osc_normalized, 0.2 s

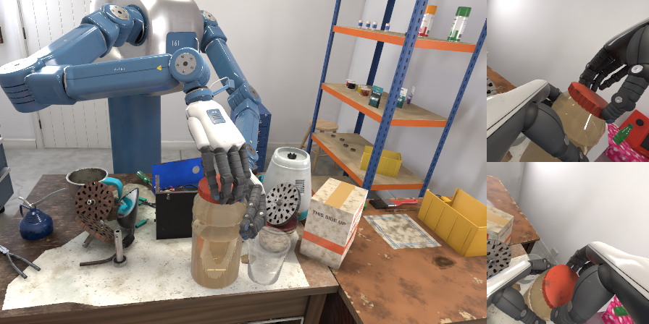R 778 -513 1047, 1 1 -100, 94 -33 0, 104, tips 21 4 177, 30 130 178, 6 129 178, -18 127 173, -39 129 154. L 781 -504 947, -5 -94 -35, -99 10 -13, 133, tips 21 12 176, 30 -146 177, 5 -138 178, -18 -134 172, -39 -135 152. Camera 1169 -1088 1436, -46 78 -43, 83 54 10

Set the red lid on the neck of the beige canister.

[0.007, -0.003, -0.001, 0.003, 0.000, -0.479, -0.31, 0.009, -0.002, 0.005, 0.000, 0.000, 0.000, 0.000, 0.000, 0.000, 0.000, 0.000, 0.000, 0.000, 0.000, 0.000, 0.000, 0.000, 0.000, 0.000, 0.000, 0.000, -0.74, 0.000, 0.000, 0.000, 0.000, 0.000, 0.000, 0.000, 0.000, 0.000, 0.000, 0.000, 0.000, 0.000, 0.000, 0.000]
